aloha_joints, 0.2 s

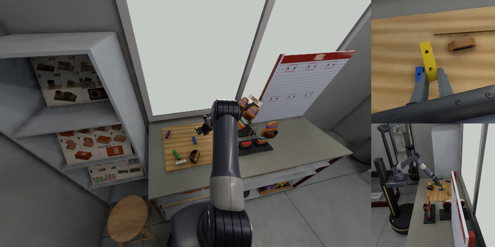R joints 17 65 70 41 24 -67, 679 -122 93, 48 13 -87, 26 -97 0, 19. Torso joints 592. Base. Head -12 43. Camera 23 136 843, 72 -15 -68, -20 -98 0
[0.289, 1.136, 1.227, 0.718, 0.414, -1.164, 0.17, 0.592, 0.000, 0.000, 0.000, -0.205, 0.749]

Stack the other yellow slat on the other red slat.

[0.311, 1.112, 1.251, 0.715, 0.412, -1.157, 0.08, 0.592, 0.000, 0.000, 0.000, -0.204, 0.749]
